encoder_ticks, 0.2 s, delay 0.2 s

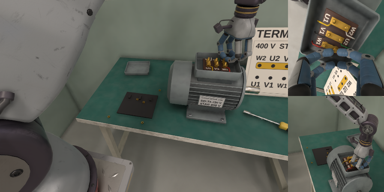R joints 35 44 82 0 54 -61, 794 -373 227, -1 0 -100, 90 44 -1, 7, tips 19 -12 131, 18 10 131, -18 11 131, -18 -10 131. Torso joints 455. Base. Camera 225 -214 535, 70 23 -68, 25 -96 -7
2444,2554,2980,2044,2662,1356,7,19,-12,131,18,10,131,-18,11,131,-18,-10,131,455,0,0,2048

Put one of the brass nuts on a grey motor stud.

2444,2554,2980,2044,2661,1356,0,18,-10,129,18,5,128,-18,5,129,-18,-5,129,455,0,0,2048
